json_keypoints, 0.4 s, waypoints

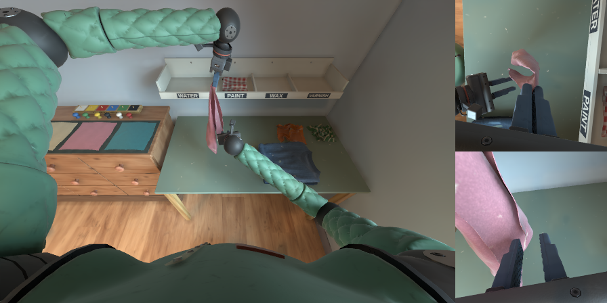R 740 12 1011, 85 18 -50, 21 -98 -1, 23. L 778 54 1279, 10 24 -97, 98 -18 5, 2. Base. Head 0 52. Camera 140 0 1621, 61 0 -79, 0 -100 0
{"right": {"points": [638.3, -9.6, 1070.7, 735.3, 33.4, 1010.7, 744.2, -8.4, 1010.5]}, "left": {"points": [766.5, 25.0, 1395.0, 788.7, 52.3, 1279.7, 767.4, 56.2, 1278.6]}, "base": [0.0, 0.0, 0.000], "head": [0.000, 0.906]}

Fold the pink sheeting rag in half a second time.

{"right": {"points": [643.6, -8.4, 1068.2, 740.5, 34.5, 1008.2, 749.5, -7.2, 1007.9]}, "left": {"points": [766.6, 25.0, 1394.9, 787.9, 52.5, 1279.6, 768.2, 56.1, 1278.6]}}
